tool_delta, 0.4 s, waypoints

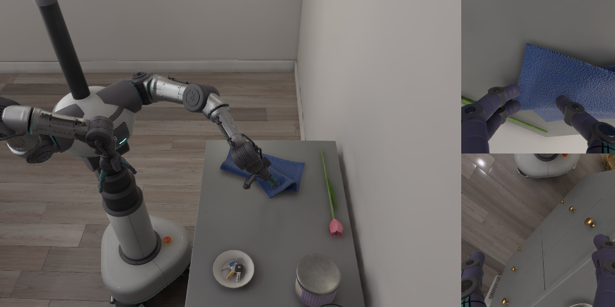R -338 829 716, 0 100 0, 74 0 67, 83, tips 0 -50 96, 8 49 97, -8 49 97. L 84 959 803, 44 88 19, -58 12 81, 28, tips 0 20 96, 8 -19 97, -8 -19 96. Camera 1009, -3 72 69, 100 4 0

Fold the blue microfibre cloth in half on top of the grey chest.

R500500500 L521506530497499496501t500500500i500500500m500500500
